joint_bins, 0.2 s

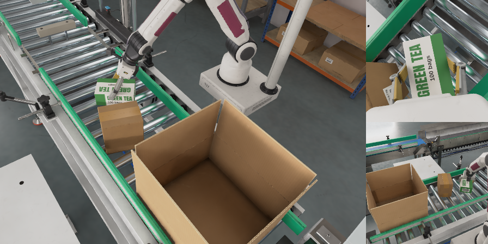R joints 18 30 110 -32 16 -133, 576 -228 122, 37 -28 -89, -59 -81 0, 108. Camera 996 681 1001, -47 -48 -74, -78 62 9

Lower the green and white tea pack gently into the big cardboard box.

122 109 130 153 144 98 181
